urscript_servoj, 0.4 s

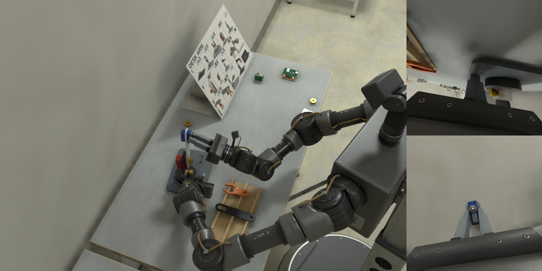R joints 55 -20 -97 57 64 -32 -129, 632 221 227, 90 32 30, 40 -88 -25, 19. L joints 56 55 -69 95 -43 6 56, 572 248 25, 33 -66 -67, 90 43 2, 0. Torso joints 691. Base. Camera -153 1034 1657, 42 -46 -78, -77 -64 -3
servoj([0.9660, -0.3451, -1.6945, 0.9967, 1.1204, -0.5632, -2.2540]) # right
rq_move(211) # right
servoj([0.9795, 0.9531, -1.2032, 1.6612, -0.7482, 0.0985, 0.9759]) # left
rq_move(255) # left
set_torso([0.691])
set_base([0.000, 0.000, 0.0000])

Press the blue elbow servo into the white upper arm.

servoj([0.9980, -0.3521, -1.7141, 0.9754, 1.0820, -0.6211, -2.2032]) # right
rq_move(255) # right
servoj([0.9749, 0.9230, -1.2296, 1.6052, -0.7703, 0.0962, 0.9565]) # left
set_torso([0.688])
set_base([0.000, 0.000, 0.0002])
